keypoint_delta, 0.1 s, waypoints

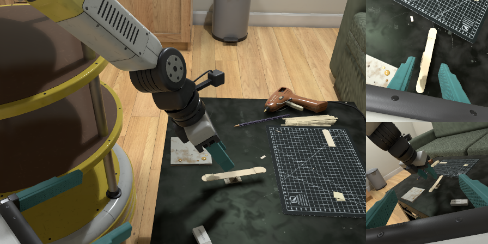R -125 416 340, 69 16 70, 69 12 -71, 110. L 85 535 567, 49 87 11, 23 0 -97, 44. Camera 618, 0 61 79, 100 0 0

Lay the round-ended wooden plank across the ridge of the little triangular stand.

R500500500500500500500500500 L489445498499500500499500500
